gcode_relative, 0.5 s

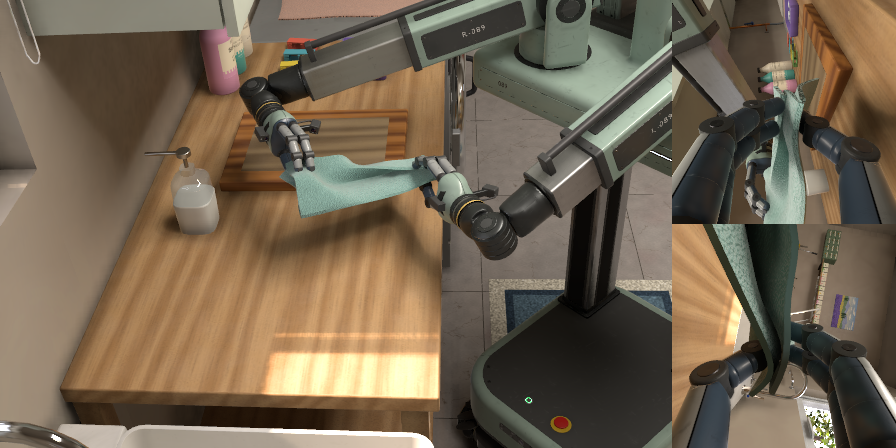R 616 -268 171, 28 95 -10, -17 15 97, 2, tips 0 -13 146, 12 6 148, -12 6 147. L 431 -152 126, -27 -96 -9, 17 5 -98, 7, tips 0 15 147, 12 -7 148, -12 -11 147. Camera 1302 800 1051, -45 -64 -62, -77 63 -9

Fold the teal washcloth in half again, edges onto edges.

T1 G91 G1 X0.1 Y-0.2 Z-0.6 A-0.1 B0.4 C0.1 S0.0
T2 G91 G1 X-0.1 Y0.8 Z-0.5 A0.1 B0.0 C0.2 S0.0
